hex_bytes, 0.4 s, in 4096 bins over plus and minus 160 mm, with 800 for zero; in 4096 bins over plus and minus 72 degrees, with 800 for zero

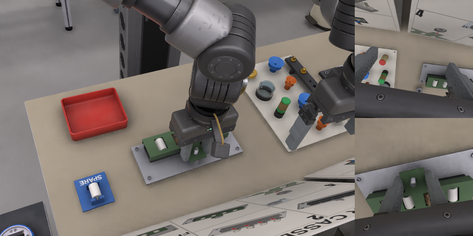R 106 596 384, 0 100 0, -91 0 -41, 35. L 298 457 344, 0 100 0, -94 0 -33, 110. Camera 635, 9 79 61, 99 -12 0

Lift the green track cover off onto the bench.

7F67FF6F2800800800C65800800800800800800000
